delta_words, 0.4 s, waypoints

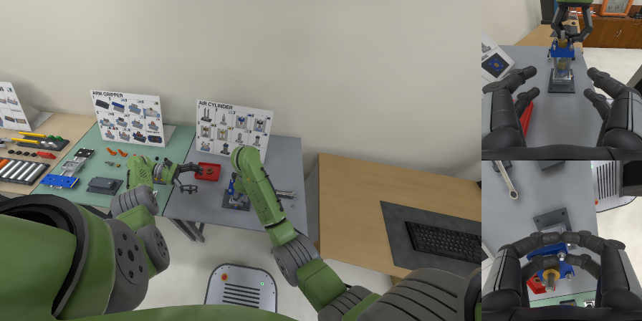R 18 694 325, 1 100 0, -40 0 -92, 0, tips 18 -8 131, 18 6 131, -18 11 131, -18 -12 131. L -192 683 387, 96 26 -14, -14 0 -99, 72, tips 18 44 147, 18 -44 147, -18 -43 147, -18 44 146. Base. Camera 843, 0 81 59, 100 0 0

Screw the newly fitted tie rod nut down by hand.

R left 2 near 3 cw 9t500505497i500493495m500490495r500510495 L right 0 tipaway 0 open 1t500500500i500500500m500500500r500500501 B500500500
